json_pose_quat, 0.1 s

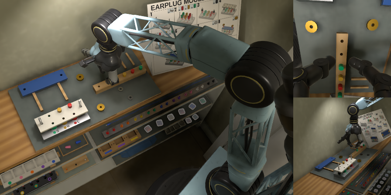R 659 33 106, 6 -1 -100, 95 -30 6, 25, tips 0 -25 176, 30 122 159, 0 23 178, -30 125 157. Camera 187 508 1108, 25 -44 -86, -74 -66 12
{"arm": {"position": [0.659, 0.033, 0.106], "rotation": [0.021, 0.806, 0.592, 0.019], "gripper": 0.025, "thumb": [0.000, -0.025, 0.176], "index": [0.030, 0.122, 0.159], "middle": [0.000, 0.023, 0.178], "ring": [-0.030, 0.125, 0.157]}}

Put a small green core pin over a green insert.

{"arm": {"position": [0.652, 0.001, 0.095], "rotation": [0.023, 0.803, 0.595, 0.016], "index": [0.030, 0.125, 0.157]}}
